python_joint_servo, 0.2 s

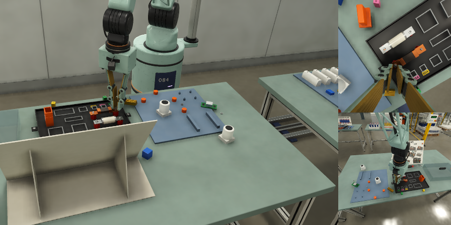R joints 38 30 119 0 31 3, 544 -394 856, 0 0 -100, -65 -76 0, 13. Torso joints 5. Base. Camera 1671 -719 1617, -74 37 -56, 38 92 10
arm.servo_j([0.655, 0.525, 2.070, 0.005, 0.545, 0.052])
arm.gripper.move(0.013)
torso.move(0.005)
base.move(0.000, 0.000, 0.000)

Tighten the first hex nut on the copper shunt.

arm.servo_j([0.660, 0.525, 2.071, 0.005, 0.545, -0.128])
arm.gripper.move(0.000)
